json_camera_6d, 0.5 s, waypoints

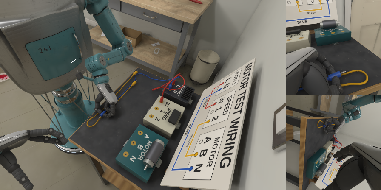R -244 168 401, 77 59 23, 35 -70 62, 96, tips 15 -12 123, 21 106 124, 4 106 125. L -167 89 667, -32 91 27, -89 -39 24, 1, tips 19 -33 106, 19 -55 109, 7 -44 65. Base. Camera 579, 7 -63 -77
{"right": {"position": [-0.244, 0.168, 0.401], "rotation": [-0.528, 0.394, 0.752, 0.352, -0.704, 0.617], "gripper": 0.096, "thumb": [0.015, -0.012, 0.123], "index": [0.021, 0.106, 0.124], "middle": [0.004, 0.106, 0.125]}, "left": {"position": [-0.167, 0.089, 0.667], "rotation": [-0.326, 0.162, -0.931, -0.888, -0.391, 0.243], "gripper": 0.001, "thumb": [0.019, -0.033, 0.106], "index": [0.019, -0.055, 0.109], "middle": [0.007, -0.044, 0.065]}, "base": [0.000, 0.000, 0.000]}

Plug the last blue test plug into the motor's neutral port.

{"right": {"position": [-0.244, 0.168, 0.401], "rotation": [-0.527, 0.387, 0.757, 0.358, -0.706, 0.611], "gripper": 0.096, "thumb": [0.015, -0.012, 0.123], "index": [0.021, 0.106, 0.124], "middle": [0.004, 0.106, 0.125]}, "left": {"position": [-0.167, 0.084, 0.661], "rotation": [-0.332, 0.165, -0.929, -0.884, -0.397, 0.246], "gripper": 0.000, "thumb": [0.019, -0.046, 0.100], "index": [0.022, -0.040, 0.099], "middle": [0.007, -0.045, 0.062]}, "base": [0.001, 0.001, 0.000]}
